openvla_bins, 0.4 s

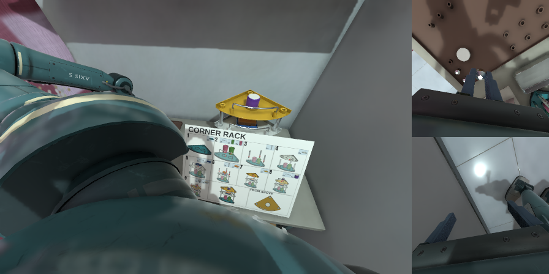R 236 926 417, 3 71 71, -94 -22 26, 110. L -276 -21 592, -1 70 72, 85 -38 38, 20. Base. Head 52 46. Camera 1387, 0 -70 -72

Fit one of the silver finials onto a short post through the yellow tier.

128 128 128 128 128 128 255 175 89 135 128 140 140 0 128 128 128 128 128
